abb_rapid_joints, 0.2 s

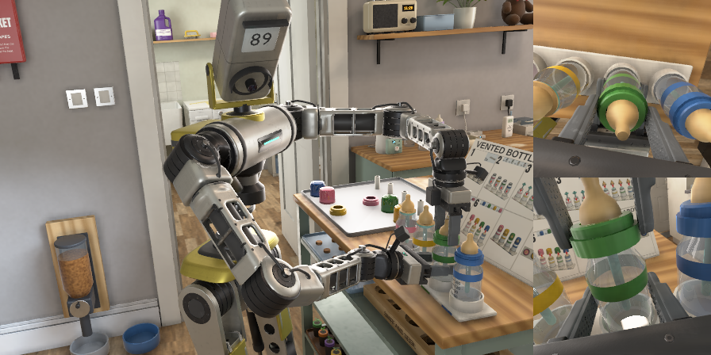R joints 47 20 -90 93 -43 -37 -82, 496 98 68, 76 64 -14, 65 -76 0, 57. L joints 88 25 -89 84 -92 90 93, 494 97 140, 0 0 -100, 56 -83 0, 55. Torso joints 485. Base. Camera 647 -977 598, -47 83 -28, 88 48 -6
T_ROB_R: MoveAbsJ [47.4,19.8,-89.5,93.0,-42.6,-36.5,-82.4], vmax, fine, tool0;
T_ROB_R: g_MoveTo 56.6;
T_ROB_L: MoveAbsJ [88.0,25.3,-89.0,83.8,-91.6,90.1,92.8], vmax, fine, tool0;
T_ROB_L: g_MoveTo 55.4;
Set_torso [484.6];
Set_base [0.0,0.0,0.0];

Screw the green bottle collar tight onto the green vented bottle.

T_ROB_R: MoveAbsJ [47.5,19.8,-89.5,93.0,-42.5,-36.5,-82.6], vmax, fine, tool0;
T_ROB_R: g_MoveTo 46.7;
T_ROB_L: MoveAbsJ [87.9,25.3,-89.2,83.7,-91.8,89.9,67.3], vmax, fine, tool0;
T_ROB_L: g_MoveTo 45.6;
Set_base [-0.1,0.0,0.0];
